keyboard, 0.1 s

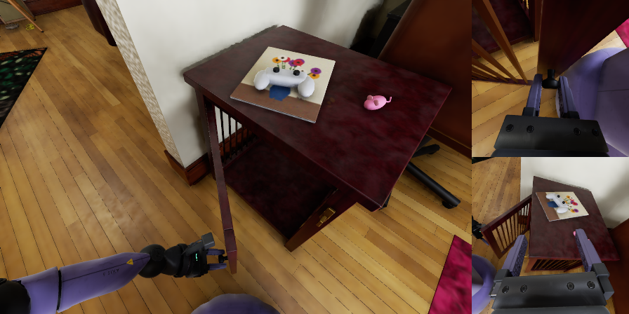R 282 62 86, -55 32 77, 66 -40 64, 68. L -42 575 76, 77 63 10, 18 -6 -98, 22. Camera 907, 0 81 58, 100 0 0

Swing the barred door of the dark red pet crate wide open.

L> a17 s1 e2 x22
